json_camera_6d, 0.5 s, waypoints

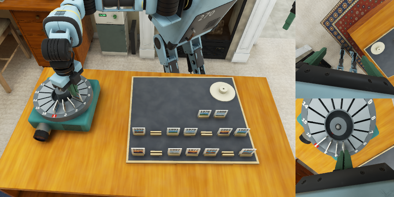R -281 -25 851, 0 60 80, 45 -71 54, 2. L 605 -316 910, 0 60 80, -83 44 -34, 110. Base. Camera 818, 0 -60 -80
{"right": {"position": [-0.281, -0.025, 0.851], "rotation": [-0.891, -0.365, 0.269, 0.453, -0.712, 0.536], "gripper": 0.002}, "left": {"position": [0.605, -0.316, 0.910], "rotation": [0.558, 0.661, -0.501, -0.830, 0.444, -0.338], "gripper": 0.110}, "base": [0.000, 0.000, 0.000]}

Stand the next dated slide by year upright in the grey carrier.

{"right": {"position": [-0.281, -0.019, 0.859], "rotation": [-0.892, -0.365, 0.269, 0.453, -0.712, 0.536], "gripper": 0.000}, "left": {"position": [0.605, -0.316, 0.910], "rotation": [0.558, 0.661, -0.501, -0.830, 0.444, -0.338], "gripper": 0.110}, "base": [0.000, 0.000, 0.000]}
